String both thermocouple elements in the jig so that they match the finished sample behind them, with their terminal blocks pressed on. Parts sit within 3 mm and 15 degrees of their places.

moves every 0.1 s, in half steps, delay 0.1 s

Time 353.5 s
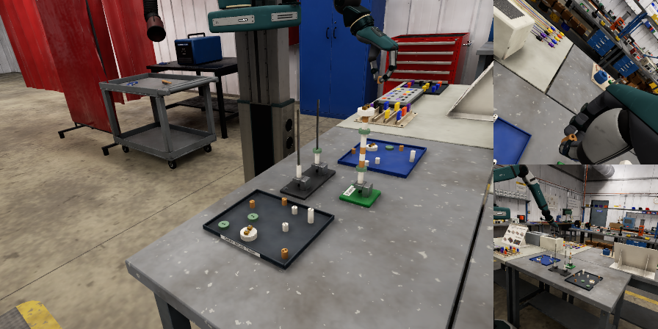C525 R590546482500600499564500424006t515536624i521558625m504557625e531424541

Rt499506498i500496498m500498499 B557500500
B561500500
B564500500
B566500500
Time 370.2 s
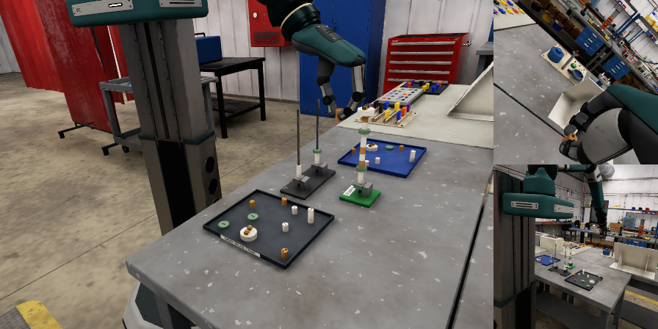C525 R544539389503600499577497436005t516536624i521557625m504556625e472422443

R499500501 B500500567
B500500560
B500500551
B500500539
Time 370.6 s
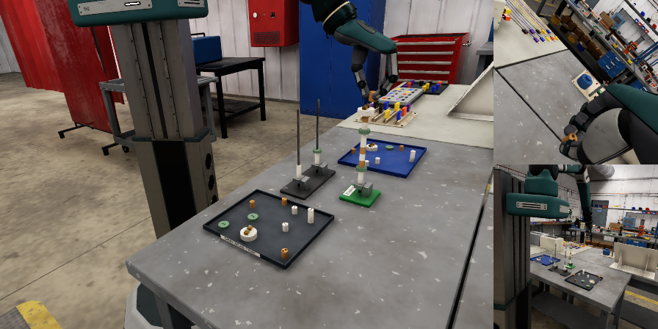C525 R564539415503600499587497451005t516536624i521557625m504556625e483422454

R499500499 B500500524
B501500510
R497500497 B508500502
B522500499
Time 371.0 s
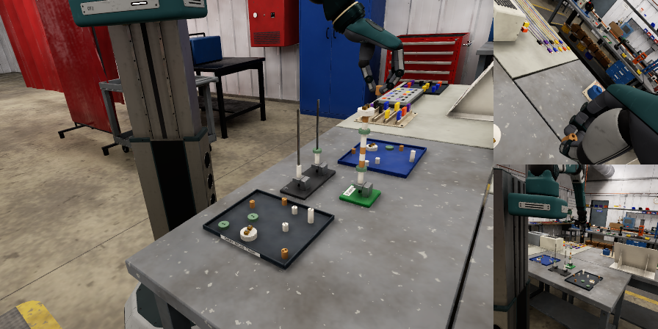C525 R567539420503600499589497455005t516536624i521557625m504556625e485422456

R499500496 B538500499
B549500499
B554500499
B553500499
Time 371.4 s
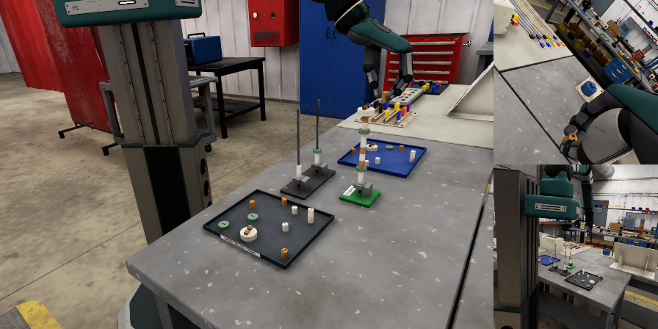C525 R564539400503600499589497455005t516536624i521557625m504556625e482422437

R501498504 B546500499
B535500500
B520500500
hold
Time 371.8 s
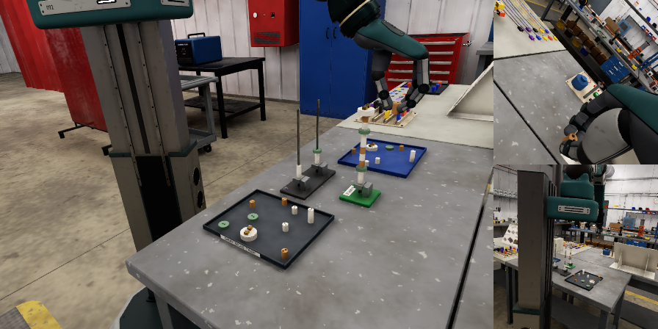C525 R562539384503600500589497455005t516536624i521557625m504556625e480422421

hold
hold
hold
hold
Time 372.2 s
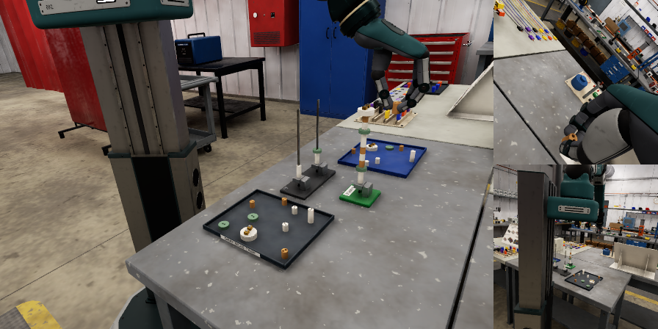C525 R562539385503600499589497455005t516536624i521557625m504556625e480422421

hold
hold
R501498518500498500500
R503500534500494500500
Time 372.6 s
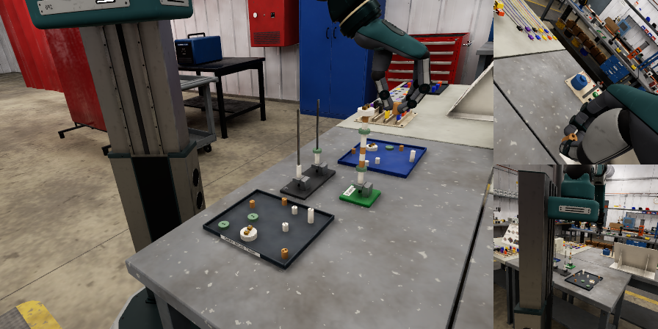C525 R562539386503600499589497455005t516536624i521557625m504556625e480421422

R504500552500490500500
R504500569500488500500
R504500581501486501500
R506500586501486501500
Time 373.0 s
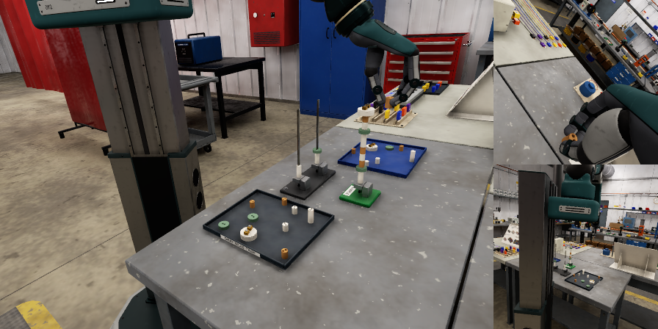C525 R563539400503600499593497463005t516536624i521557625m504556625e481419428

R505500588500484500500
R502502588499484501500
R499502588500484503500
R496500590501484501500
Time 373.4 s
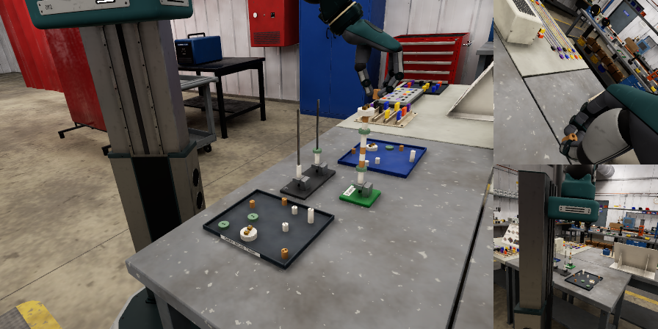C525 R563539418502600499597498474005t516536624i521557625m504556625e483416436

R491500590500486500500
R488500590500484500500
R486500592501484501500
R486500592501484501500
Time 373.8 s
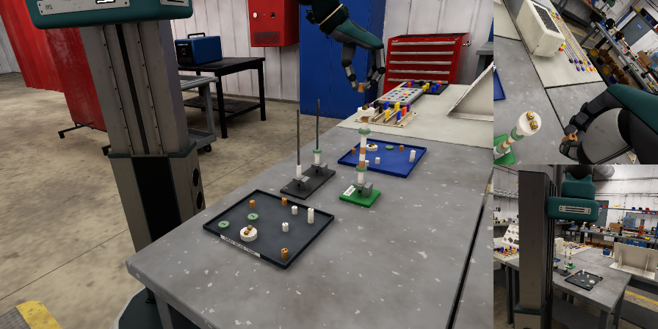C525 R561539437502600499599498486005t516536624i521557625m504556625e483413445

R484502589501484501500
R481502589500484500500
R475502589500484500500
R470500586500484503500
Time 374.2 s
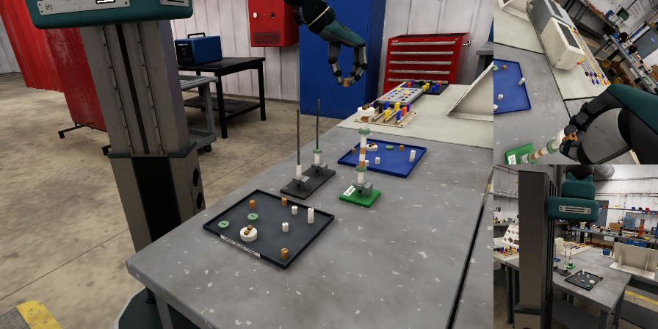C525 R557540456502600499600498498005t516536624i521557625m504556625e483411455

R467500586500482503500
R464502586500482500500
R467508583500484500500
R472514578501484501500
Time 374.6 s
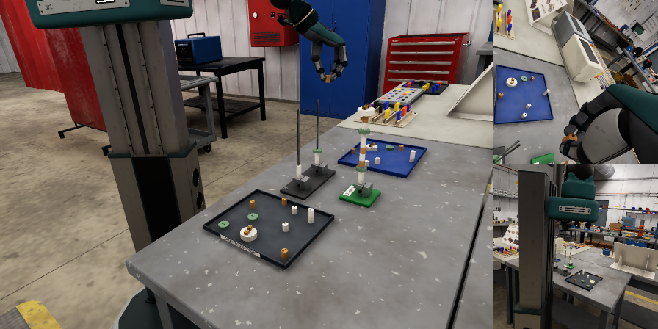C525 R550540474501600499599499511005t516536624i521557625m504556625e482409464

R480532554501490501500
R490548527500494500500
R497546508
R500532503
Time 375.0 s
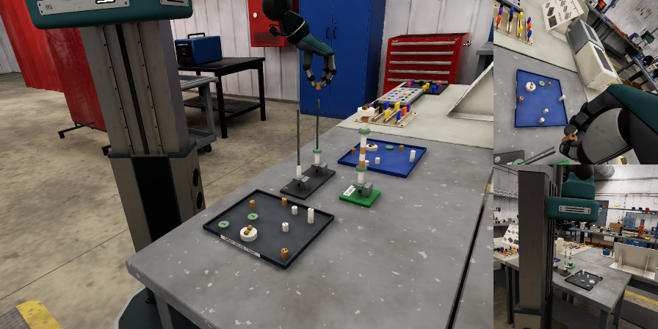C525 R547549481501600499599500516005t516536624i521557625m504556625e484415468

R499516501
hold
hold
hold
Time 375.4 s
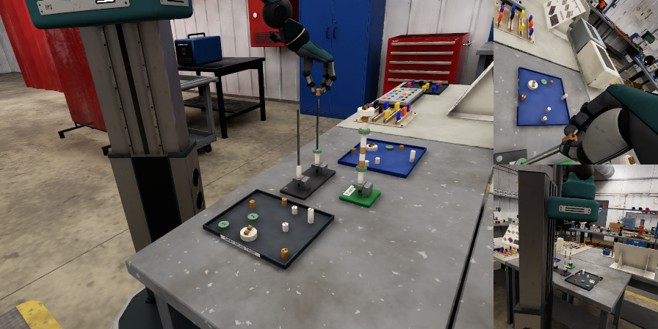C525 R547551481501600499599499516005t516536624i521557625m504556625e485417468

R499504499
R497508497
R499510496
R499510496
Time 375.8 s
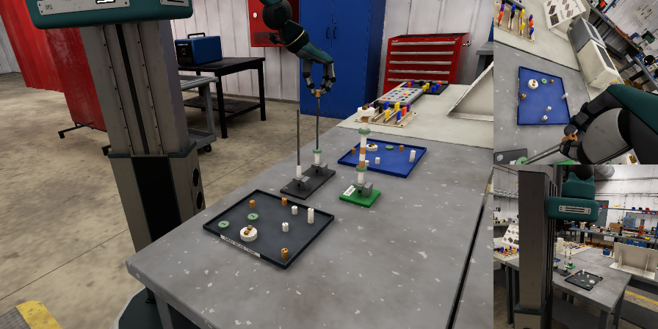C525 R547552481501600499599500516005t516536624i521557625m504556625e486418468

hold
R499502499
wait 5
R500500500
R500502500
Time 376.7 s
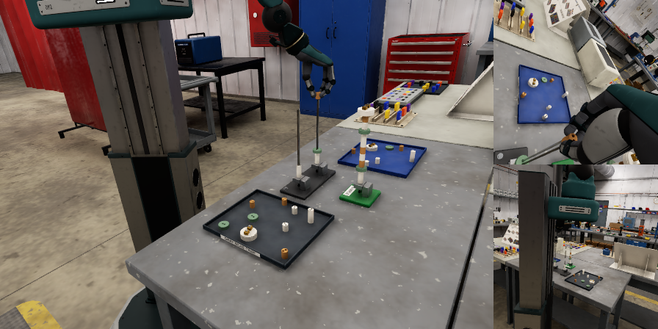C525 R547553480501600499599499516005t516536624i521557625m504556625e486419468

Rt500505499i499496499m500499500
R500504500
R500504500
R500504500
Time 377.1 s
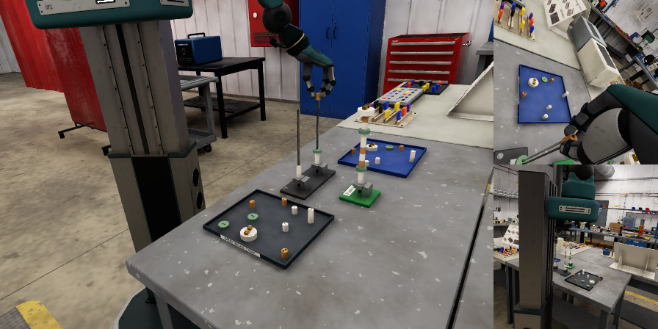C525 R547554480501600499599500516005t515536624i521557625m504557625e486420468

Rt500504499i500498499
R500502500t500503499
R500502500
R500502500
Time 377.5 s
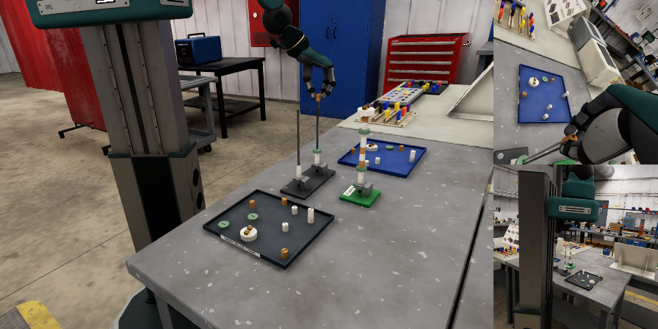C525 R547555480501600499599500516006t515536624i521557625m504557625e487420468

R500502500
hold
hold
hold
R500502500
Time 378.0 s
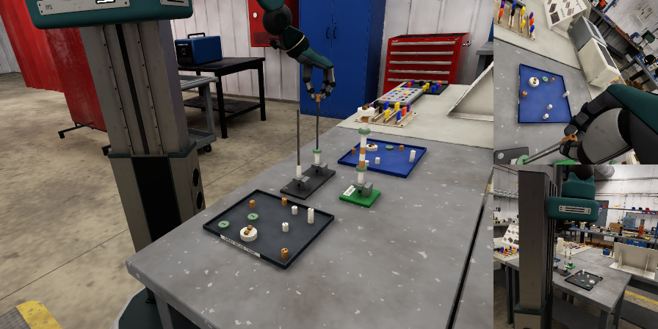C525 R547555480501600499599500516006t515536624i521557625m504557625e487420468

R500504500
R500508500
R500510500
R500512500
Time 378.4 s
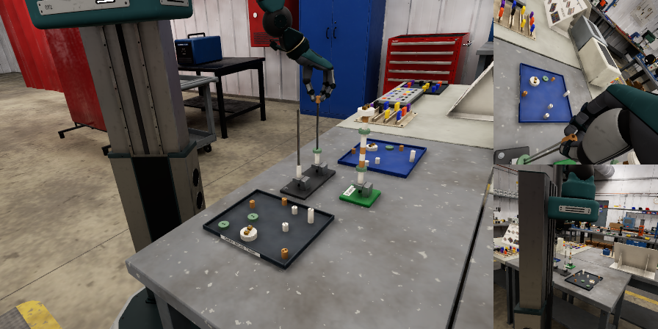C525 R547556480501600499599500516006t515536624i521557625m504556625e487422468

R500512500
R499512499
R499510499t500505499
R500506500
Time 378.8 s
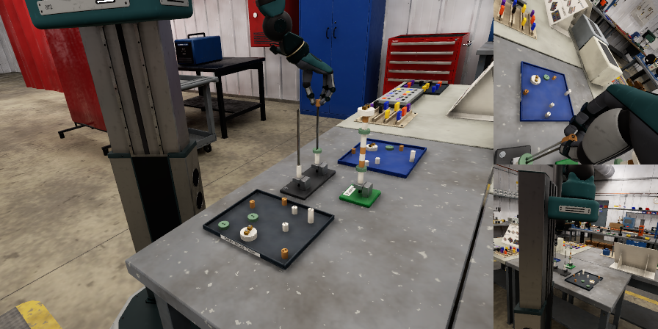C525 R547559480501600499599500516006t515536624i521557625m504556625e488424468

R500502500
hold
hold
Rt500502500i500499500
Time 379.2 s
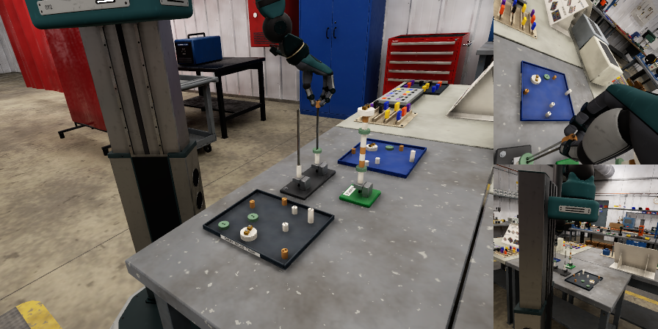C525 R547559480501600499599500516006t515536624i521557625m504556625e488424468

R500500500t500499500i500499500m500499500
Rt500498500i500502500m500502500
Rt500496500i500504500m500505500
Rt500490500i500512500m500513500
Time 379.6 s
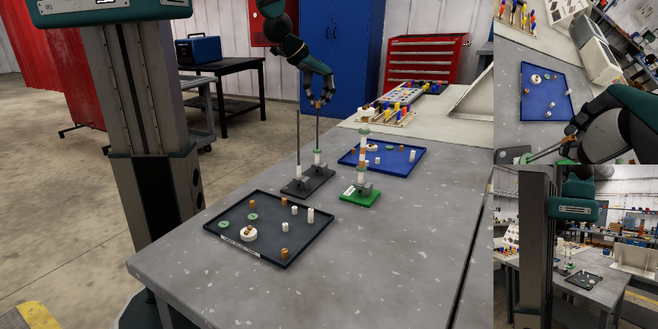C525 R547559480501600499599499516010t515533625i521559625m504558625e488424468

Rt500490499i500511500m500512500
hold
Rt500497500
hold
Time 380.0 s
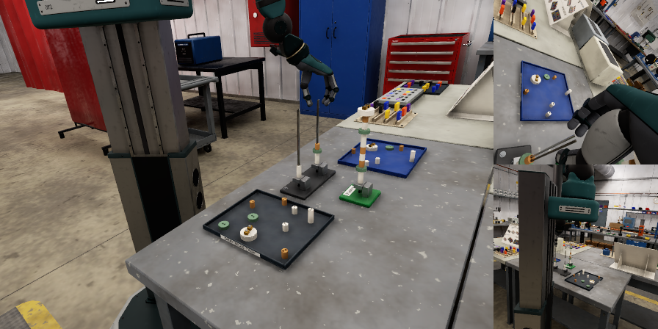C525 R547559480501600499599499516032t515523624i521570625m504570625e488424468

hold
Ri500500501
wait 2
R499478499501502501500
R499456499
R499448499501502501500
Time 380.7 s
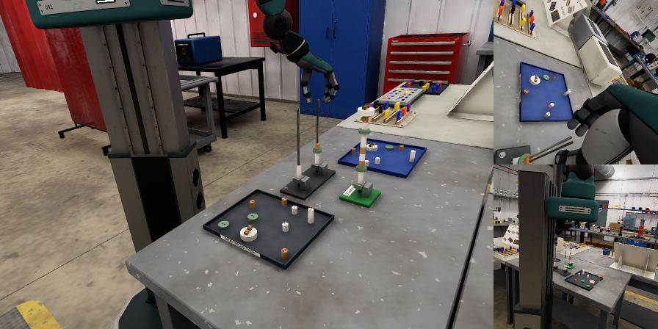C525 R547555480500600499599500515032t515524624i521570626m504570625e487420468

R500452500
R500468500501502499500
hold
R500500500
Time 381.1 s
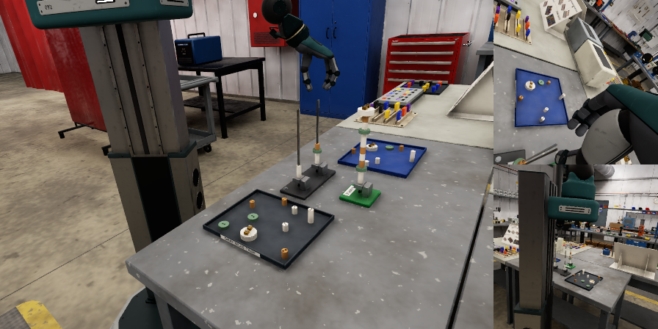C525 R547548480501600500599499514032t515524624i521570626m504570625e484415467

hold
B499500499
B494500494
B484500485
B473501474
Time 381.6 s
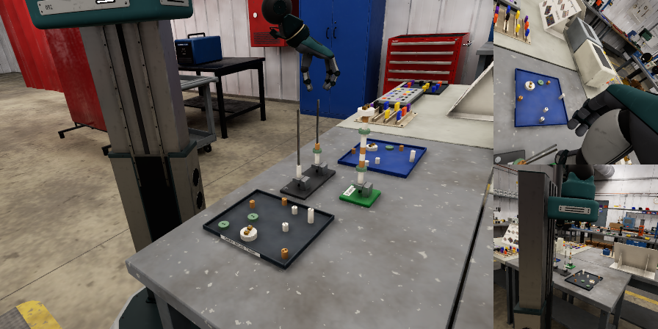C525 R547548480501600500599499513032t515524624i521570626m504570625e485415469

R500500503499500501500 B462501464
B452502456
B444503448
B439503443
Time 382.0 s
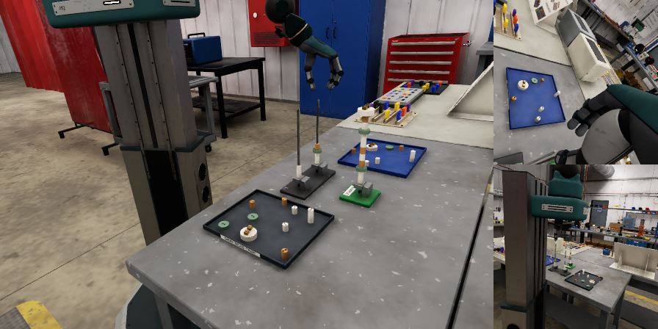C525 R551548481500600500600500501032t515524624i521570626m504570625e488415478

B436503441
B434504439
B435504439
B438503443
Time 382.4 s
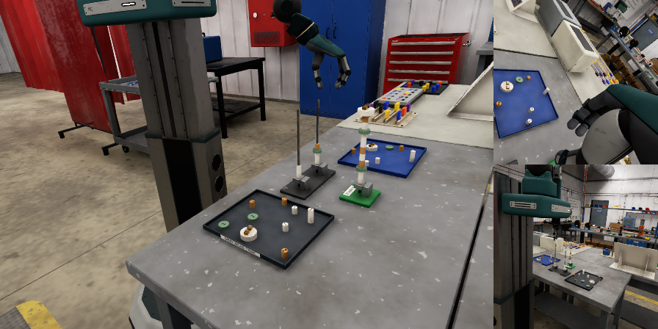C525 R557548483500600500599500483032t515524624i521570626m504570625e494415492

B444503449
B450502454
B459502462
B470501472
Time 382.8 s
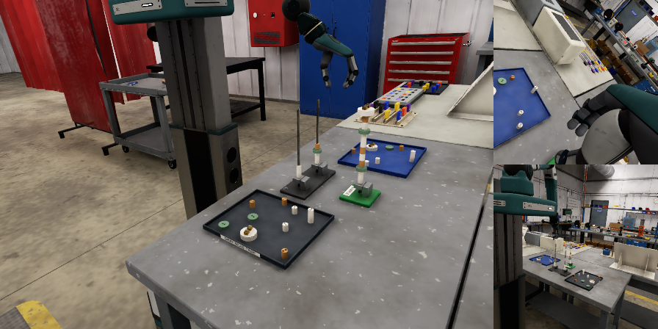C525 R563548484500600500595500468032t515524624i521570626m504570625e501415501

B481501483
R499500499 B491501493
B494501498
B487501500
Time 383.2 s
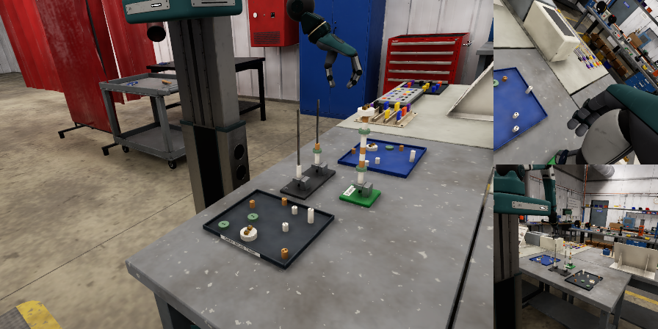C525 R564548484500600500593500464032t515524624i521570626m504570625e504415504

B476501500
B465500502
B456500504
B449500502
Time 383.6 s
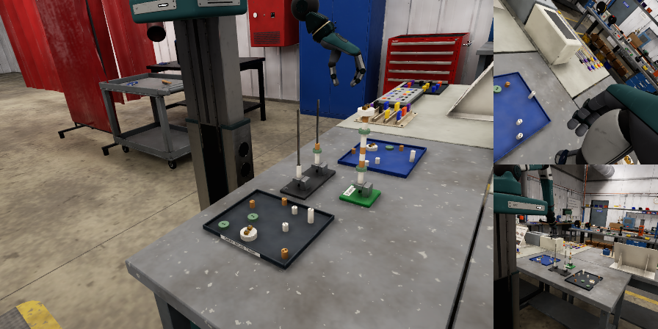C525 R571548493500600500593500464032t515524624i521570626m504570625e512415515

B443500501
B438500501
B434500501
B432500501
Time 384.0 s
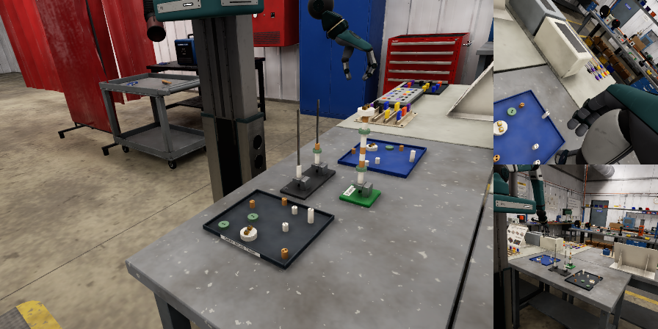C525 R587548513500600500593500464032t515524624i521570626m504570625e528415535

B431500500
B433500500
B437500500
B442500501
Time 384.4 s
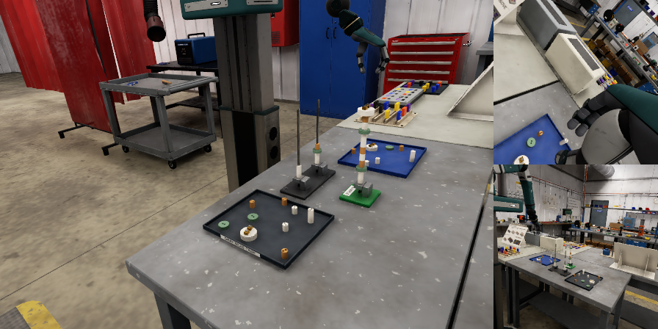C525 R605548536500600500593500464032t515524624i521570626m504570625e546415558

B447500501
B455500500
B463500500
B473500500
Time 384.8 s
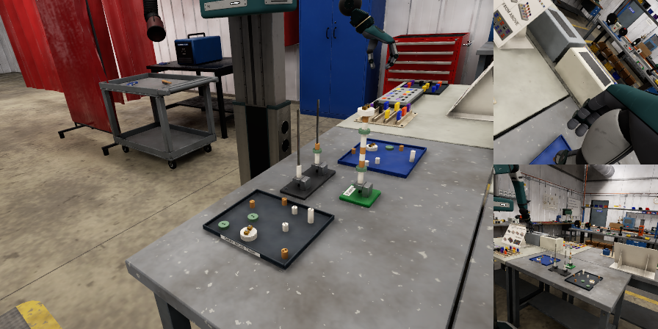C525 R619548553500600500593500464032t515524624i521570626m504570625e558415574

B483500500
B493500500
hold
hold
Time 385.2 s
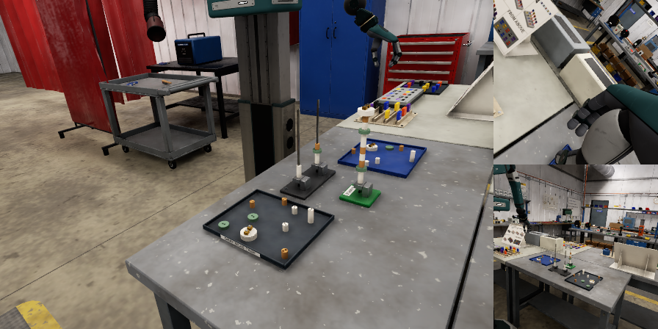C525 R623548559500600500593500464032t515524624i521570626m504570625e561415578

hold
hold
hold
hold
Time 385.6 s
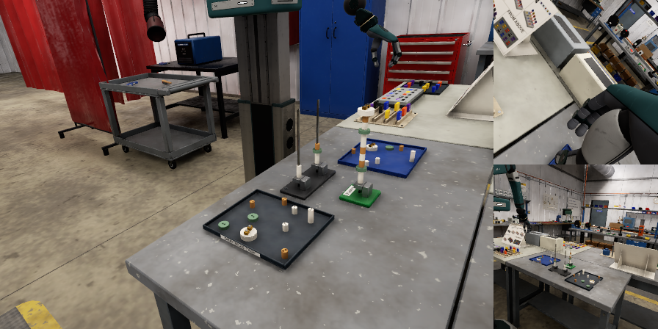C525 R622548558500600500593500464032t515524624i521570626m504570625e561415578

R493500484500504500500
R488500467500508500500m500499500
R483500449500510500500
R478498432500514500500
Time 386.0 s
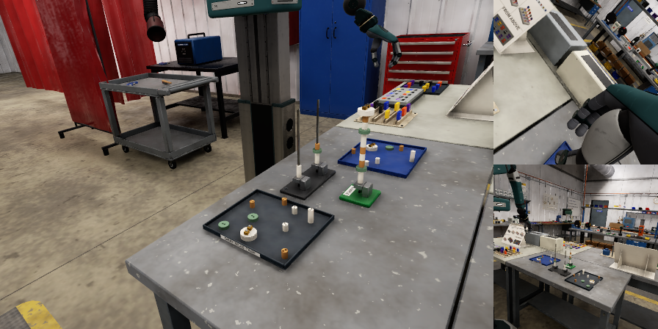C525 R621548554500600500592500461031t515524624i521570626m504570625e560415574

R474498422500516500500
R472500418500516500500t500501500i500499500
R472500418500516500500
R471500416500518500500
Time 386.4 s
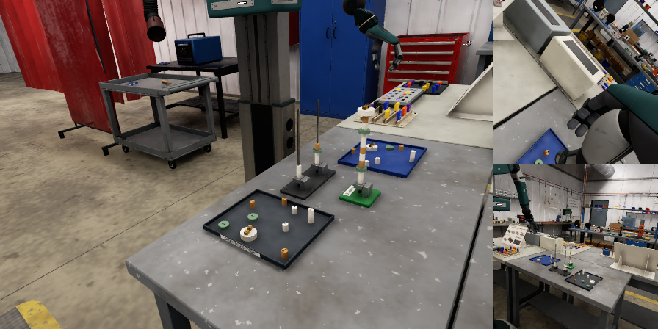C525 R615548537500600500587500450030t515524624i521570626m504569625e556416566

R470498415500518500500
R468498413500516500500m500499500
R468498413499516499500
R468500413499516499500
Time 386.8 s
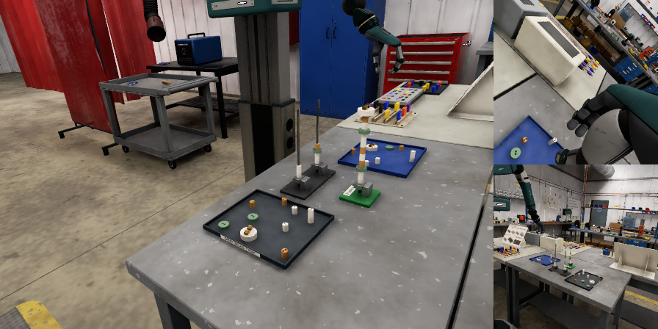C525 R609548519500600500579500439029t515524624i521569626m504569625e551417557

R471500413500516500500
R470498415500514500500t500501500i500499500
R471498425499512501500
R475498438500510500500
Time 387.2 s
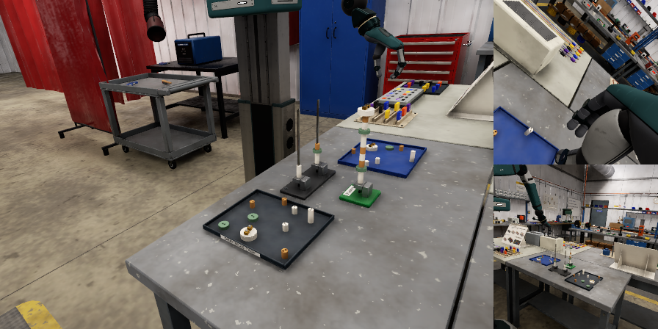C525 R603548501500600500572500430029t515525624i521569626m504569625e546420550

R483492460500508500500
R492486480
R496490493
R497496497
